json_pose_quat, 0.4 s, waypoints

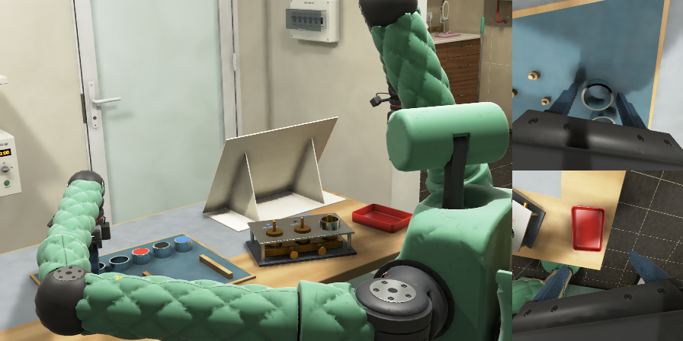R 399 -557 215, 0 0 -100, 9 -100 0, 110. L 890 158 25, 0 0 -100, 74 -68 0, 69. Camera -335 1214 737, 55 -79 -29, -83 -56 -3
{"right": {"position": [0.399, -0.557, 0.215], "rotation": [0.001, 0.999, 0.046, 0.002], "gripper": 0.110}, "left": {"position": [0.890, 0.158, 0.025], "rotation": [0.001, -0.915, -0.403, 0.002], "gripper": 0.069}}

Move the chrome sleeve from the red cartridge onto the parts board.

{"left": {"position": [0.884, 0.152, 0.094]}}
